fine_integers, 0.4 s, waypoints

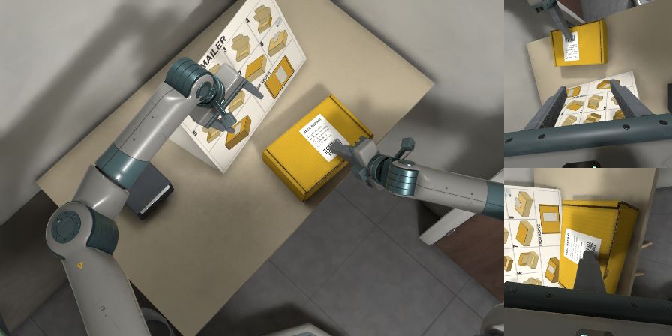R 647 -245 913, 64 31 -70, -63 -31 -71, 0. L 721 -21 1129, 7 -39 -92, -47 80 -37, 90. Base. Camera 189 87 2368, 30 -7 -95, -26 -96 -1
64728,-24549,91333,-20501,12820,-5341,0,72141,-2068,112923,7622,-29468,6260,8978,0,0,0

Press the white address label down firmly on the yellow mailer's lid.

64177,-24990,95116,-20500,12828,-5319,3053,72197,-2096,112870,7621,-29464,6261,8978,5,1,-2
